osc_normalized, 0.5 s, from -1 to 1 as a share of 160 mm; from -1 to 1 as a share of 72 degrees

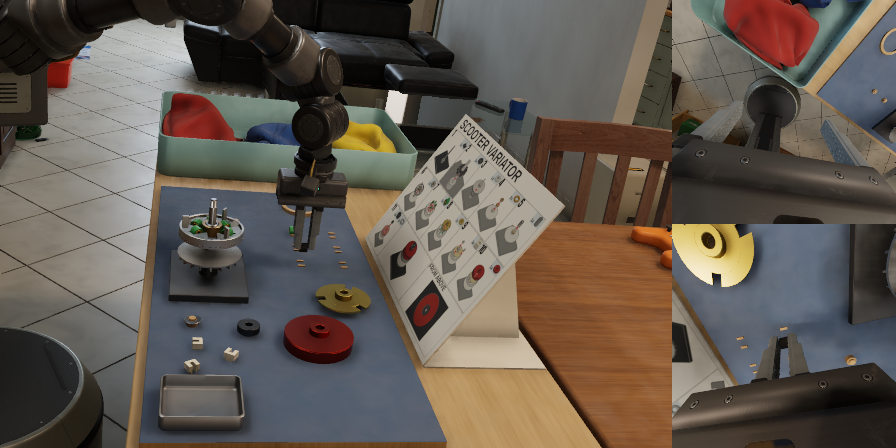R 460 -562 59, 0 1 -100, -93 38 0, 12. L 386 -28 324, 0 0 -100, 0 -100 0, 110. Base. Camera -190 -1580 623, 52 75 -40, 85 -52 13

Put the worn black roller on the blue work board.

[-0.001, 0.001, -0.075, 0.000, 0.000, 0.000, 0.82, 0.000, 0.000, 0.000, 0.000, 0.000, 0.000, -1.00, 0.000, 0.000, 0.000]
